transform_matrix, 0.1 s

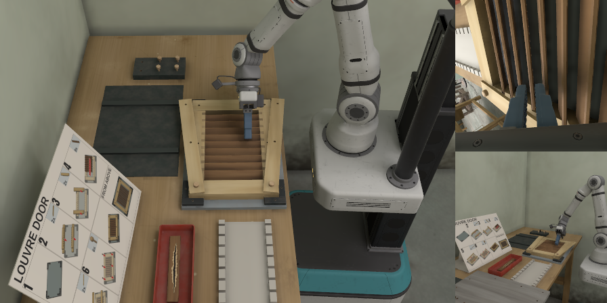R 371 92 51, -4 71 -71, 4 -71 -71, 10. Base. Camera 374 1135 1175, 3 -66 -75, -100 -5 0
matrix: 0.998 0.042 -0.044 0.371 0.061 -0.706 0.706 0.092 -0.001 -0.707 -0.707 0.051; gripper: 0.010
base: 0.000 0.000 0.000

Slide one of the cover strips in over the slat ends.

matrix: 0.998 0.041 -0.044 0.371 0.061 -0.706 0.705 0.090 -0.002 -0.707 -0.707 0.053
